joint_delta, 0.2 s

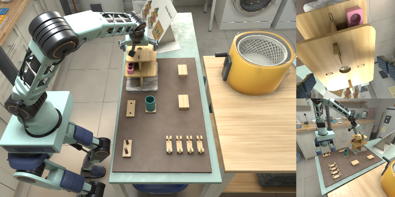R joints 12 34 59 106 -7 36 -48, 411 396 218, -3 51 -86, -100 -2 2, 138. Torso joints 328. Base. Camera 515 -478 953, -6 61 -79, 100 3 -5

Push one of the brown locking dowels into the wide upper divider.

R543465536488527553489494 B500500500
